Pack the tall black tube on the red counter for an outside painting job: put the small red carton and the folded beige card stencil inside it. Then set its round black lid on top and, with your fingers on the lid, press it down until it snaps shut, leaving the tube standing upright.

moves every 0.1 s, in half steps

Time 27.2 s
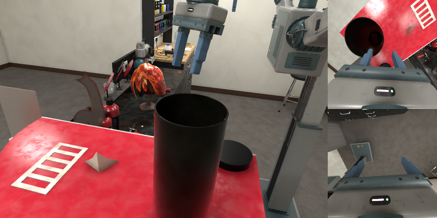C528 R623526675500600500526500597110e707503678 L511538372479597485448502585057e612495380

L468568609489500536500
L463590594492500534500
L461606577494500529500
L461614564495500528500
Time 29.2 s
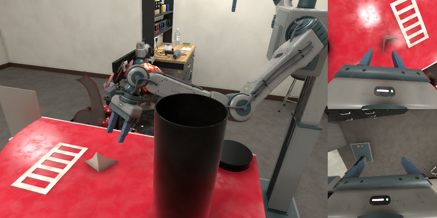C528 R622526675500600500526500597110e707504678 L461610408465590476431493573057e567589426

L461534505501492477500
L475540496501494486500
L489532491
L498518491500498497500
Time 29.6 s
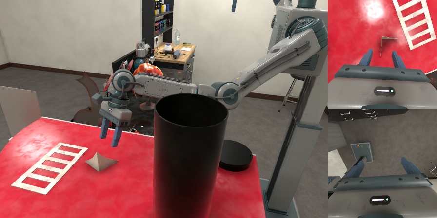C528 R622526675500600500526500597110e707504678 L455617409476594475428500570057e557581435

hold
L503498497
hold
hold
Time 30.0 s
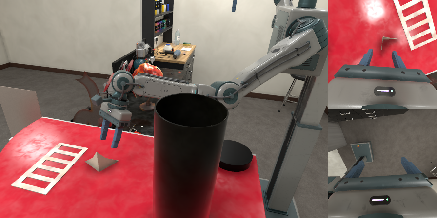C528 R623526674500600500526500597110e707504678 L456617408476594475428500570057e557581436

hold
hold
L502498496
hold
hold
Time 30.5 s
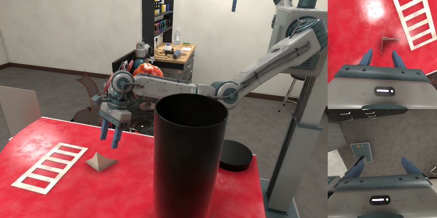C528 R622526675500600500526500597110e707504678 L455617408476594475428500570057e557580436

hold
hold
L498518491500500500473
L493542483
L487566477
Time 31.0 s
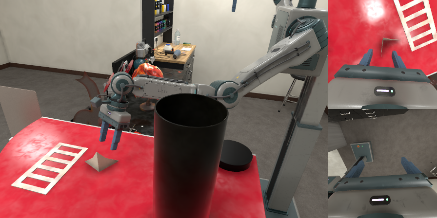C528 R623526675500600500526500597110e707504678 L455620407476594475428500570053e556580436

L483578475
L484572479
L487558482501502501500
L494534490
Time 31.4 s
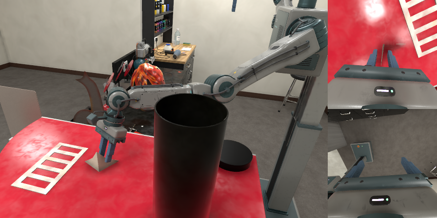C528 R622526675500600500526500597110e707504678 L452632404477594476428500570030e553574438

L499516493
hold
hold
hold
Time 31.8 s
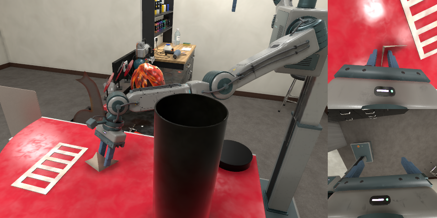C528 R623526675500600500526500597110e707504678 L451634403476594476429500570030e552572439

hold
hold
L503496500
L504496502
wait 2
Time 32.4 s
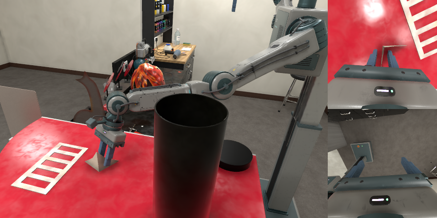C528 R622526675500600500526500597110e707504678 L451634403476594476429500570030e552573439

hold
L503498500500500500470
hold
hold
hold
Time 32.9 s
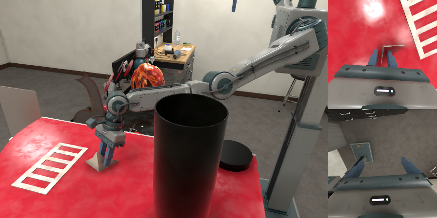C528 R622526675500600500526500597110e707504678 L451634403476594476429500570015e552572439

hold
hold
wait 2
R504494499 L504492499
R504480499e500476497 L504478499e499480501
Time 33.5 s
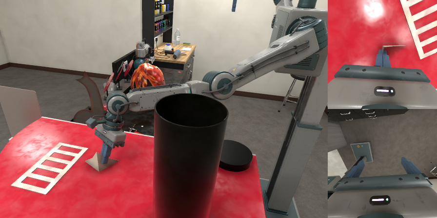C528 R622526675500600500526500597110e707504678 L451634403476594476429500570000e552572439

R504462499e500456497 L504460499e499462501
R504444499e500434494 L504442499e499446501
R504434499e502420490 L506434500e499442501
R504434499e503420492 L506434500e499440501
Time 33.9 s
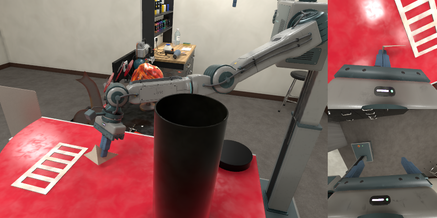C528 R622519675500600500526500597110e708496678 L451627403476594476429500570000e552567439

R503444497e497440500 L504442499e496438504
R503462497e494468508 L504460499e494444505
Re494486508
hold
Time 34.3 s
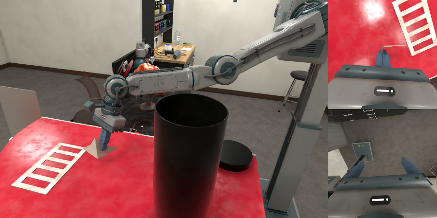C528 R622512674500600500526500597110e707490678 L451620403476594476429500570000e552558439

hold
hold
hold
L504492496
